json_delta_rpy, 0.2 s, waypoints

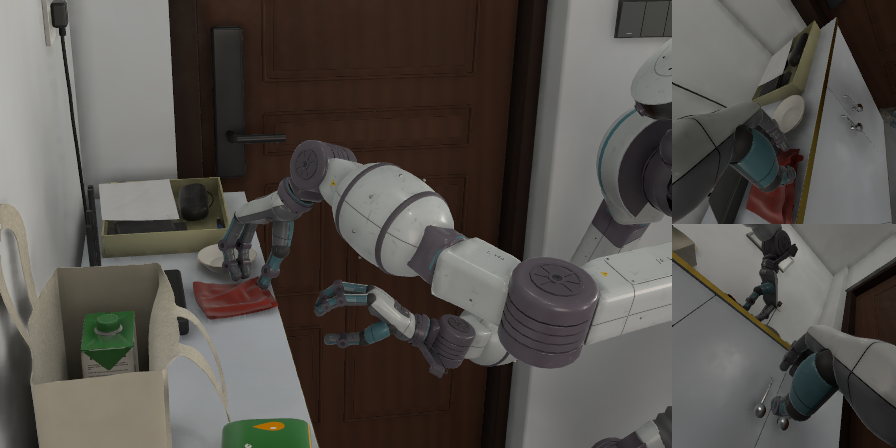R 738 -216 804, 95 -17 -27, 27 -5 96, 48, tips 21 24 153, 30 92 154, 6 93 154. L 897 -82 984, 22 11 -97, -66 75 -6, 28, tips 21 -34 153, 30 -82 154, 6 -83 154. Camera 1044 1404 1679, -18 -91 -37, -98 19 1

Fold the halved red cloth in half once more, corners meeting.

{"right": {"position": {"x": 0.0, "y": 0.8, "z": 0.3}, "thumb": {"thumb_x": 0.1, "thumb_y": -0.2, "thumb_z": 0.2}, "index": {"index_x": 0.0, "index_y": -0.2, "index_z": 0.1}, "middle": {"middle_x": 0.0, "middle_y": -0.2, "middle_z": -0.4}}, "left": {"position": {"x": 1.4, "y": 6.6, "z": 19.4}, "rotation": {"roll": -2.5, "pitch": 6.5, "yaw": -10.1}, "grip": 0.23, "thumb": {"thumb_x": 0.0, "thumb_y": -1.5, "thumb_z": 0.1}, "index": {"index_x": 0.0, "index_y": -0.6, "index_z": 0.1}, "middle": {"middle_x": 0.0, "middle_y": -0.2, "middle_z": 0.0}}}
